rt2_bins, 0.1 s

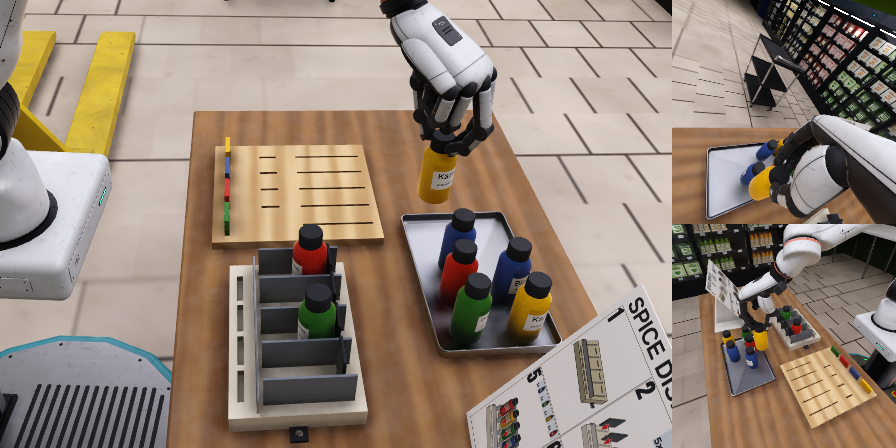R 734 19 1088, 1 1 -100, 80 -60 0, 25, tips 21 42 176, 34 88 178, 9 88 177, -14 60 80, -31 59 72. Base. Camera 534 -839 1644, 5 76 -65, 100 -1 6

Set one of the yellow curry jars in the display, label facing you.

0 125 123 128 128 128 114 235 128 128 128 128 128 128 128 128 128 128 128 128 128 128 128 128 128 128
